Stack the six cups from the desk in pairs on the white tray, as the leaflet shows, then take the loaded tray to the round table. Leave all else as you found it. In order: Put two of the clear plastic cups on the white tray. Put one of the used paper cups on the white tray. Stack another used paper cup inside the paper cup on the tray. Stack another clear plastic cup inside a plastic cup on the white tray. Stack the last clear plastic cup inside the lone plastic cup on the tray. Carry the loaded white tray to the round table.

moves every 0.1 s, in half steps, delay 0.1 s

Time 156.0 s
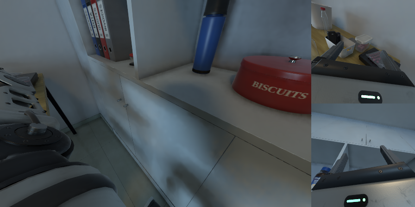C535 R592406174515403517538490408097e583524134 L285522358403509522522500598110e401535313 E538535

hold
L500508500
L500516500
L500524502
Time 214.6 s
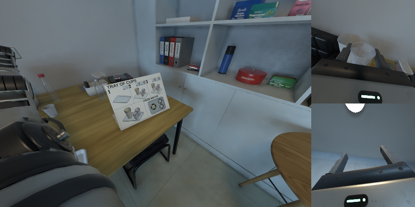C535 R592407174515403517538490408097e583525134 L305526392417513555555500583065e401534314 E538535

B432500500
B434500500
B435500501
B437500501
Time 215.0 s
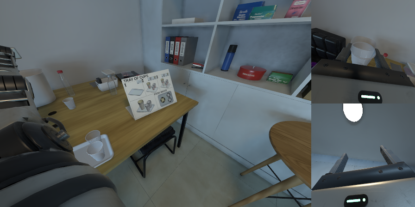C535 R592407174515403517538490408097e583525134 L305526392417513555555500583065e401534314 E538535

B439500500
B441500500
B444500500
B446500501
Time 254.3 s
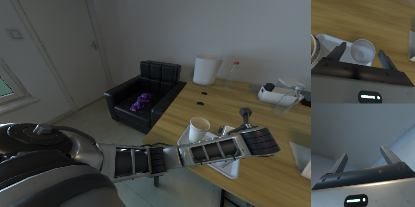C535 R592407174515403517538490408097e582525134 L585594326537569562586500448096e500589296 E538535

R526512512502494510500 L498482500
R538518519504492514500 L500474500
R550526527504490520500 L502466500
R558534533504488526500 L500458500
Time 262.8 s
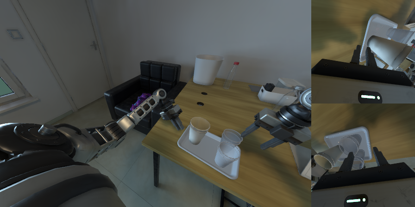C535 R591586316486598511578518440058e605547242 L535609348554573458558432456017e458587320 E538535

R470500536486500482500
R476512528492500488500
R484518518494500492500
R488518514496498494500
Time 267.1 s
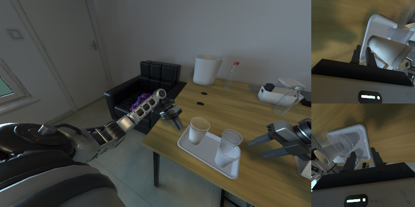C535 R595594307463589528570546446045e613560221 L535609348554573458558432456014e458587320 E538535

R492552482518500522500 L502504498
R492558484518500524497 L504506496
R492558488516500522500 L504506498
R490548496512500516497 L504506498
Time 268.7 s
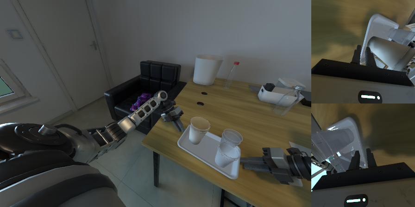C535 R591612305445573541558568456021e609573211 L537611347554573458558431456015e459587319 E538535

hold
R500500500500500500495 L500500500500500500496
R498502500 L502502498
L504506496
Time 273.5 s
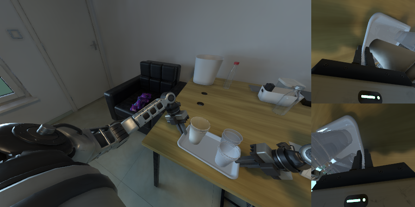C535 R588615307457584534566555449009e609571217 L540615344543584467566446449010e461587319 E538535

L498502502500498502505
hold
hold
hold
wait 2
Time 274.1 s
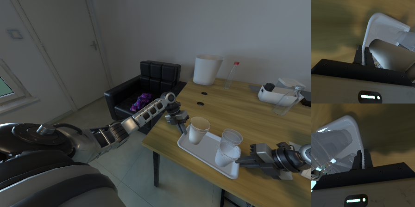C535 R588615307457584534566555449008e609571217 L540615344543584467567445449008e461587319 E538535

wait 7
L498500502
R502500500 L498498502
R502498500 L498496502
R504494498 L500492502
R504490498500500498500 L500490500
R504490498 L500490500
R502488500 L498488502500500500500
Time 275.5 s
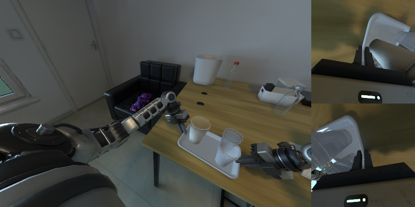C535 R588614307457584534566555449008e609571217 L540613344543584467567446449008e461586320 E538535

R502488500 L498488502
R502488500 L498488500
R502490500 L498490500
R502492500 L500490500
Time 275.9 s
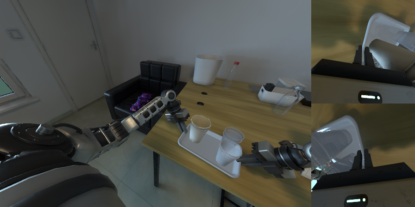C535 R588611307457584534566555449008e610570217 L540611344543584467567446449008e461586320 E538535

R502494500
L500496500
hold
hold
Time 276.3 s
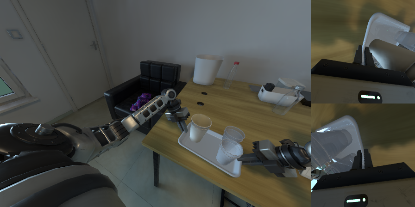C535 R588610307457584534567555449008e610570217 L540610344543584467567446449008e461586320 E538535

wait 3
R500498498 L498496502
R502494498 L498494502
R502490498 L500490502
R502486500 L500484500e494490510
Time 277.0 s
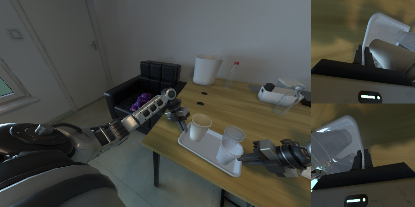C535 R588609307457584534566555449008e610569217 L540609344543584467567446449008e462585321 E538535

R502480500 L498478500
R502474498 L496476500e492484514
R502472498 L498472502
R502470500 L498470502
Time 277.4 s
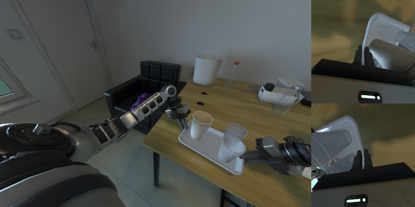C535 R588604307457584534566555449008e611567217 L540604344543584467567446449008e460582324 E538535

R502470500 L498470502e496482514
R502470500 L500470502e492476520
R502470500 L500470502
R502472498 L498470500
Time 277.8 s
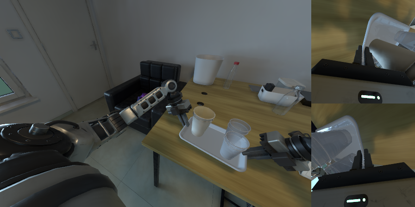C535 R588598307457584534566555449008e612565218 L540597344543584467567446449008e460578327 E538535

R502472498 L498472500
R502474498 L498474502e496480512
R502480498 L498478502
R500484498 L498482502e492482512
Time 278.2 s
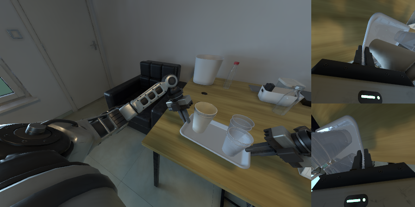C535 R588593307457584534566555449008e613563218 L540592344543584467567446449008e459575329 E538535

R502488498 L498488502
R502492498 L500492502
R502496500
L498498502
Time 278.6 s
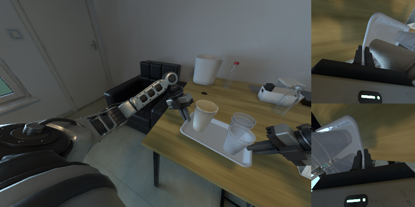C535 R588591307457584534566555449008e613562219 L540590344543584467567446449008e459573330 E538535

hold
R500500498
hold
E498500
E481500
E452500
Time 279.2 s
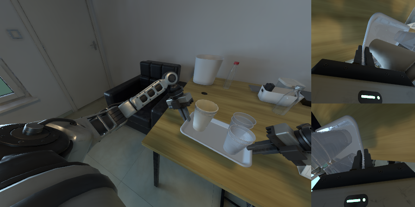C535 R587590308457584534567555449008e613562219 L539590344543584467567446449008e458573330 E538535

E419500
E395500
E388500
E400500
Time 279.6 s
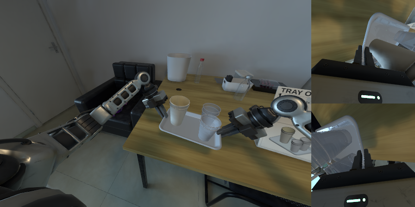C535 R556590332448584517580555475008e610562258 L498590350552584484580446475008e427573309 E518535

R502500500 E430500
hold
hold
hold
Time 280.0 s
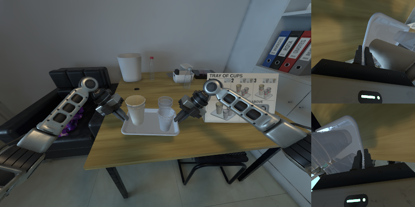C535 R523590344445584501584555500008e597562289 L462590344554584500584446500008e407573283 E500535

hold
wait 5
B500500499
B500500498
B500500497
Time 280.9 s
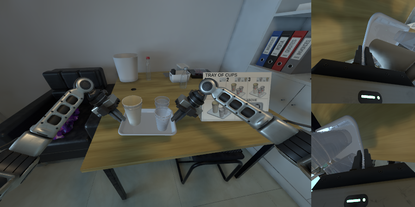C535 R522590344445584500584555501008e596562290 L461590344555584501584445501008e407573283 E500535

B500500497
B500500497
B499500496
B499500496
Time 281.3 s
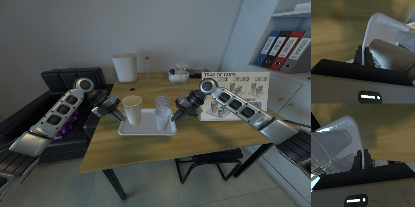C535 R522590344445584500584555501008e596562290 L461590344555584501584445501008e407573283 E500535

B500500495
B500500495
L498500502 B499500494
B499500493
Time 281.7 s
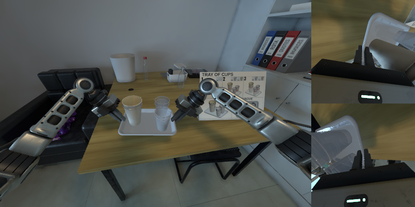C535 R522590344445584500584555501008e596562289 L461590344555584500584445501008e407573283 E500535

B500500493
B500500493
B499500492
B499500491
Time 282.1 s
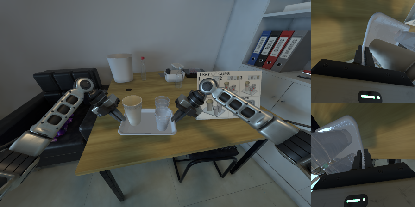C535 R522590344445584500584555501008e597562289 L461590344554584500584446501008e407573283 E500535

B499500491
B499500490
B499500490
B500500490
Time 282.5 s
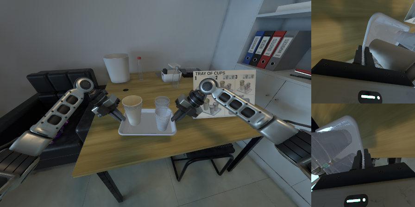C535 R522590344445584500584555501008e597562290 L461590344554584500584446501008e407573283 E500535

B500500489
B499500488
B499500488
B499500487
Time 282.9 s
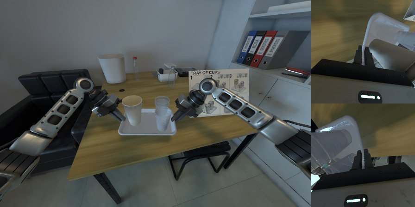C535 R522590344445584500584555501008e597562289 L461590344554584500584446501008e407573283 E500535

B499500487
B499500487
B499500486
B499500485
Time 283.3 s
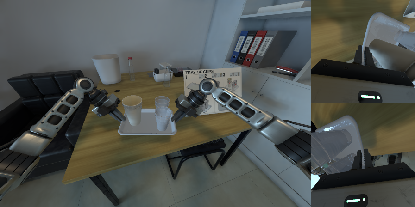C535 R522590344445584500584555501008e597562289 L461590344554584500584446501008e407573283 E500535

B499500485
B498500485
B498500485
B499500484
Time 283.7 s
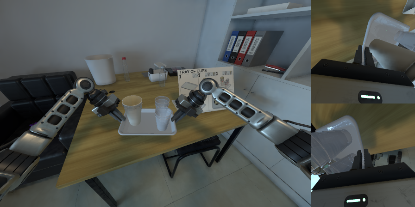C535 R522590344445584500584555501008e597562289 L461590344554584500584446501008e407573283 E500535

B499500483
B499500483
B499500483
B499500482
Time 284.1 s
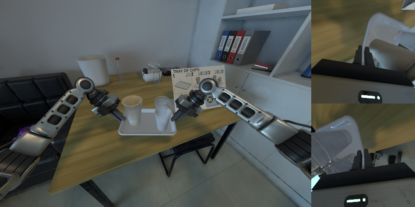C535 R522590344445584500584555501008e597562289 L461590344554584500584446501008e407573283 E500535

B498500482
B498500481
B498500481
B499500481
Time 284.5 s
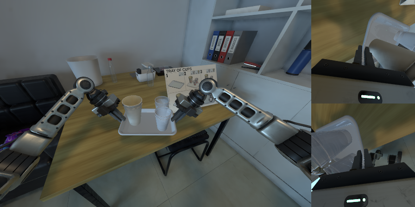C535 R522590344445584500584555501008e597562289 L461590344554584500584446501008e407573283 E500535

B499500481
B498500480
B498500480
B499500479
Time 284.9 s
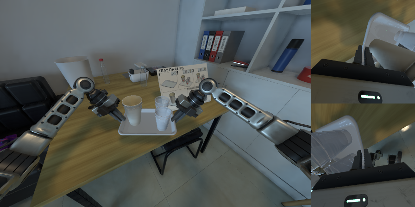C535 R522590344445584500584555501008e597562289 L461590344554584500584446501008e407573283 E500535

B499500479
B498500479
B498500479
B498500478
